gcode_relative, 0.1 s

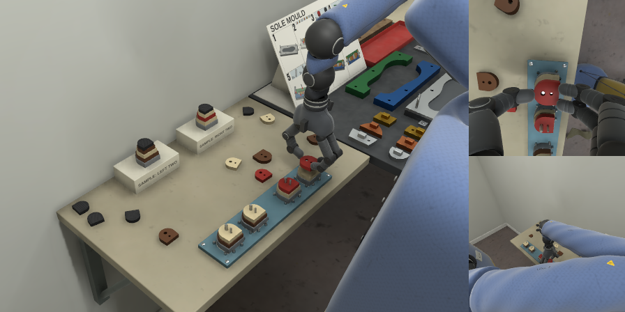R 507 -243 70, -1 0 -100, -100 -5 1, 37, tips 0 -32 159, 15 28 160, -15 28 160. Base. Camera -119 675 967, 55 -55 -63, -71 -71 1

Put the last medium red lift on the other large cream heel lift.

G91 G1 X-0.3 Y0.1 Z-2.4 A0.0 B0.0 C0.0 S22.7
